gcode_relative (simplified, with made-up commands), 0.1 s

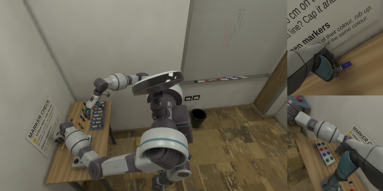R 582 -198 1104, 1 0 -100, 70 71 0, 119, tips 21 -12 152, 34 128 154, 9 129 154. L 897 -61 854, 0 0 -100, -98 -20 0, 9, tips 21 -42 153, 34 -70 155, 9 -72 154. Base. Camera 60 561 2056, 11 -71 -69, -99 -11 -5

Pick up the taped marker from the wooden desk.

T1 G91 G1 X0.0 Y0.0 Z0.0 A0.0 B0.0 C0.0 S102.5
T1 M100 (thumb) 0.1 3.9 0.4
T1 M100 (index) -0.1 -3.7 0.0
T1 M100 (middle) 0.0 -3.5 0.0
T2 G91 G1 X-2.4 Y0.0 Z16.5 A-3.4 B0.1 C-0.8 S0.0
T2 M100 (thumb) 0.0 1.0 0.5
T2 M100 (index) 0.3 -1.4 0.4
